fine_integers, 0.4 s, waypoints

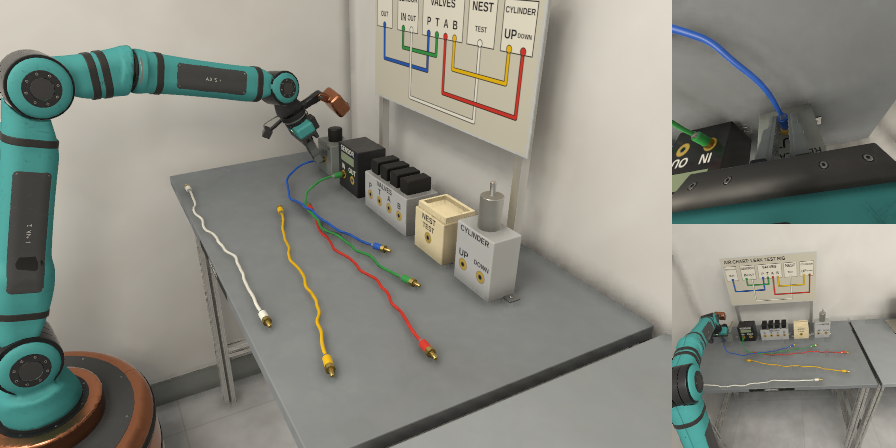R 854 144 50, 42 -2 -91, 4 100 0, 13. Camera 309 -1165 558, 37 81 -45, 90 -43 -4
85401,14385,4991,573,27058,-145,1296

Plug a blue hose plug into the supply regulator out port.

85348,14383,4849,569,27070,-153,3196
